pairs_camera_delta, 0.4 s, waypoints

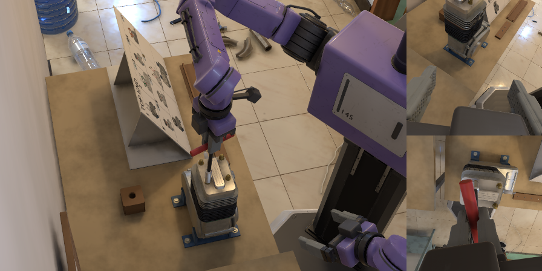R 17 18 1407, -5 60 80, -54 -69 48, 13. L 257 205 1392, -56 -15 82, 75 -51 42, 94. Base. Camera 1592, 5 -59 -80

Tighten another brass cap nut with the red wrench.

R: position x=+1 y=+2 z=+3 rotation rx=+0.0 ry=+0.3 rz=-0.1 grip=-3 | L: position x=+0 y=+0 z=+0 | base forward=+0 left=+0 turn_left=+0.0
